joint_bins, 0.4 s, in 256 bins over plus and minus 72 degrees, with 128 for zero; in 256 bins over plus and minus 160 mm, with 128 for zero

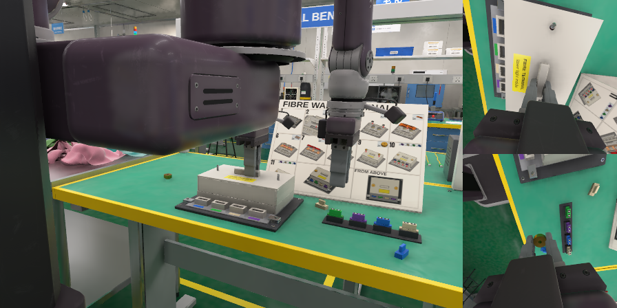R joints 11 47 5 121 1 6 -102, 385 -251 131, 0 0 -100, 100 -1 0, 25. L joints -26 60 17 70 -1 32 116, 490 -17 90, 0 1 -100, 100 0 0, 16. Torso joints 802. Base. Camera -259 -345 308, 87 45 -21, 46 -89 2

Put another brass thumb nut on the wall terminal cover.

128 128 128 128 128 128 128 41 128 128 128 128 128 128 128 86 128 128 128 128
